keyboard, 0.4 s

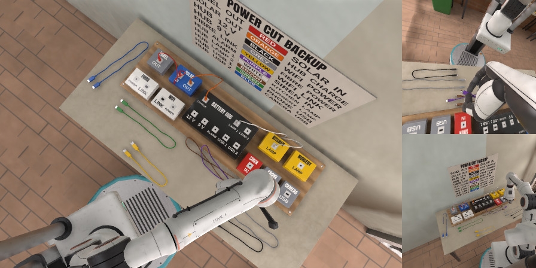R 146 1069 -81, 36 93 6, -87 36 -33, 0, tips 24 53 155, 26 79 157, 9 64 89, -15 61 80, -31 60 72. Base. Camera 1277, 0 99 15, 100 0 0

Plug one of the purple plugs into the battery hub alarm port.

> a4 r70 w15 i8 e1 l6 thumb 0 -3 2 index -1 3 2 ring -1 1 -1
